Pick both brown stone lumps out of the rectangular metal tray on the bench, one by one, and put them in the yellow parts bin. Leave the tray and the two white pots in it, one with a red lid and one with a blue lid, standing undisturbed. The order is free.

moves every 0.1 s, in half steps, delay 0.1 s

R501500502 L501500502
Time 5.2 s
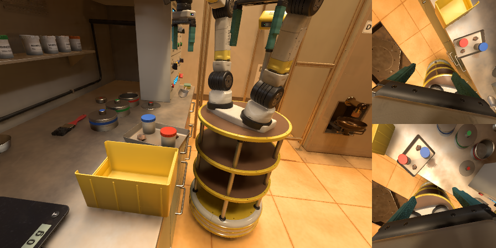C527 R496518468500600500437500578110e551465536 L547508387500600500437500578110e609466444

R501498504 L495508506500498500500
R498498507 L483524513500494500493
R496498511500502500500 L468544524500490500500
R494500512 L457564533500488500500
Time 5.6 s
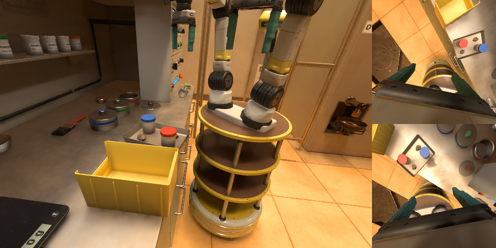C527 R496518469500600500437500578110e551465536 L544512389500600500435500576110e609466444

R494500515500504500500 L447576539498486501500
R491498517 L439578539498484501486
R489498519498504501500 L439578539501482502500
R489500521498504501500 L443580541501482502500
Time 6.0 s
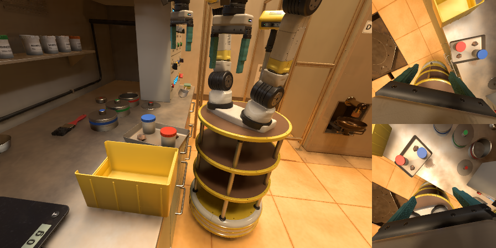C527 R494517472500600500439500579110e551465536 L532529397501600500427501568092e607466444

R488500524500504500500 L445578543500484503500
R487500525500506500500 L442578543498484501490
R486500524500506500500 L441576541500484500500
R487500523 L441576538501484502500
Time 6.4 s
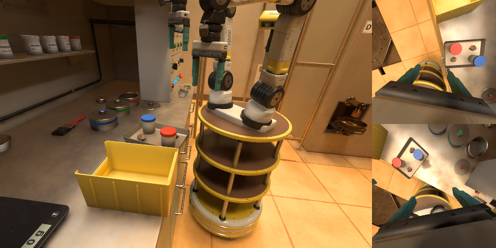C527 R490518478500600499443501582110e552465538 L517549407501600500417501556082e597467440

R490498520501504502500 L441578541500484503500
R489498519 L442578543500484503490
R488500520500504500500 L442580543500484503500
R486500521 L444582538500484500496
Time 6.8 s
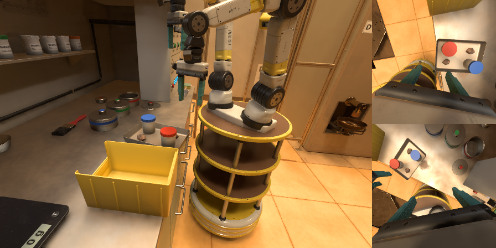C527 R489518479500600500444500583110e553465538 L506564414500600500412500547072e588469438

R484500522 L449586535500486500500
R483500523499506498500 L453590534498488501500
R482500526 L464592528498492501500
L475590520498496501500
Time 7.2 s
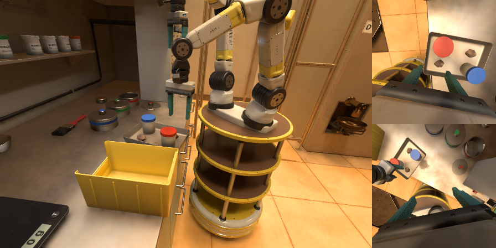C527 R489518479500600500443500582110e553465538 L496584420501600500407501537068e572474435

R496502508500500500500 L506466501500502500500
hold
R496500508
R494500505
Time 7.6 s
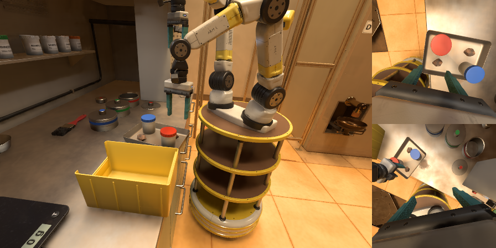C527 R489518480500600500442500581110e553465538 L495583421501600500408501538068e571475436

R492500503
R507500499500500500500 L500498500
R513500497 L500498500
R519500495
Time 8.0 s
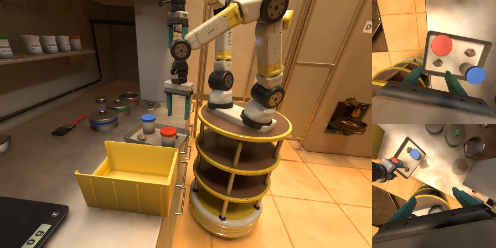C527 R489518480500600501442500582110e553465538 L495583421501600500407501538068e572475435

R520496497
R514496502
hold
hold
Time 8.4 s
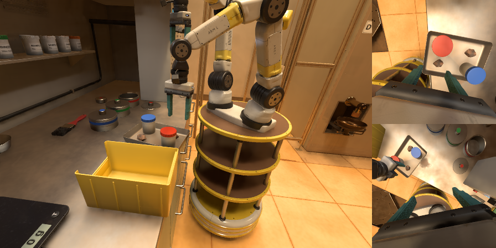C527 R492518479500600501442500582110e554466539 L496582420501600500407501538068e573474435

L500500503
R503498500 E497493
E487470
E472439
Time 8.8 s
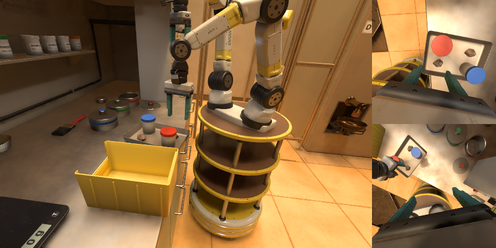C527 R492518479500600501442500582110e554466539 L496583420501600500407501538068e572474435

E460411
E455399
E459409
E472438
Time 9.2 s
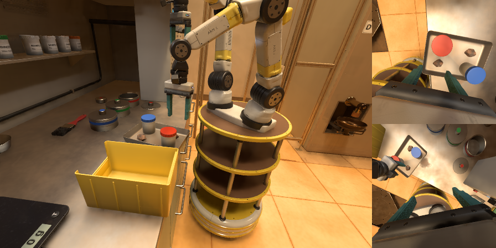C527 R492518479500600501442500582110e554466539 L496583420501600500407501538068e572474435

hold
hold
hold
hold
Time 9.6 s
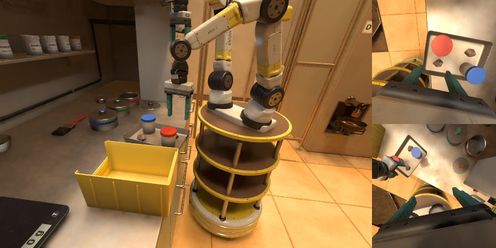C527 R492518479500600501442500582110e554466539 L496583420501600500407501538068e572474435

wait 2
E501501
E507515
E519542
E533574
E543596
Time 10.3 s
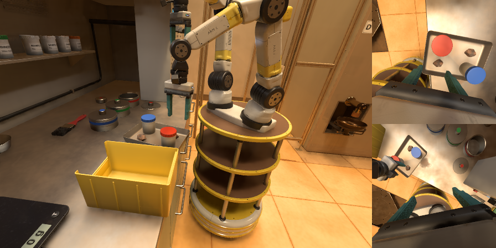C527 R492518479500600501442500582110e554466539 L496583420501600500407501538068e572474435

E544599
E536581
hold
hold
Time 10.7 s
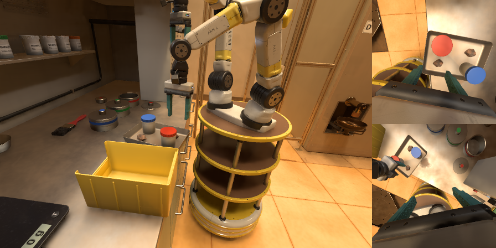C527 R492518479500600501442500582110e554466539 L496583420501600500407501538068e572474435

hold
hold
hold
hold
hold
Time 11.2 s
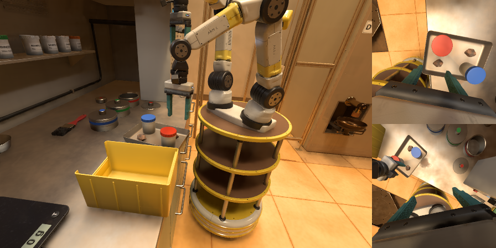C527 R492518479500600501442500582110e554466539 L496583420501600500407501538068e572474435

L488514504498498501500
L476534508498496501500
L482560506
L496578501
L502584499
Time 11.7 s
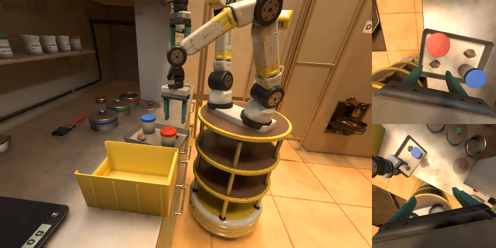C527 R492518479500600501442500582110e554466539 L492590421501600499407501536068e567477434

L500580500
L501562502
L503538500
L503518500
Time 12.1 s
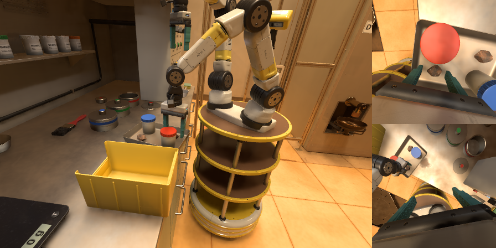C527 R492518479500600501442500582110e554466539 L492607421501600500407501536068e558483432

L503504500
hold
L503498500501500502460
L503498500501500502460
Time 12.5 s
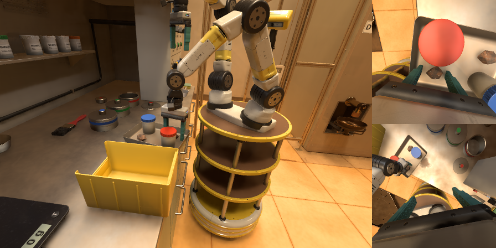C527 R492518479500600501442500582110e554466539 L492610421501600499407501536068e557483432

L503498500500500500460
hold
L500498500500500500460
L501498502500500500460
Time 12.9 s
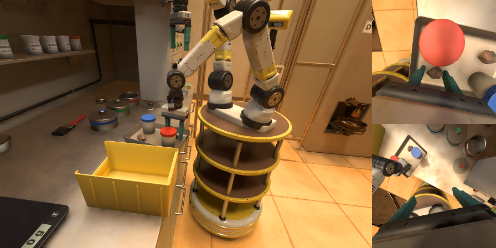C527 R492518479500600501442500582110e554466539 L492610421500600500407500536045e557483431

L503498500500500500490
L503498500500500500490
L503500500500500500490
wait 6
L504498502
hold
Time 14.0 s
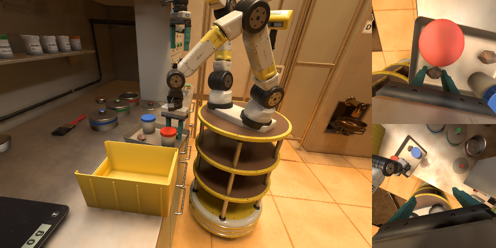C527 R492518479500600501442500582110e554466539 L492610421500600500407500536043e557483431

hold
hold
L502480499
L502456499
L503430498
